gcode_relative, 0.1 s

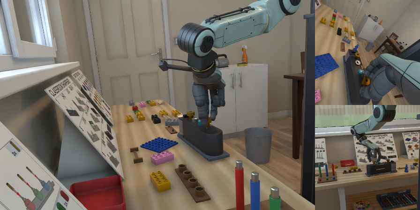R 507 -48 115, 0 -1 -100, -81 -59 1, 38, tips 19 28 149, 31 85 150, 8 85 150, -13 48 79. Base. Camera 955 542 325, -42 -88 -21, -89 45 -9

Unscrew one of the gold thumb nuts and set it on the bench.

G91 G1 X0.4 Y-0.2 Z-0.7 A0.0 B0.0 C0.0 S38.6
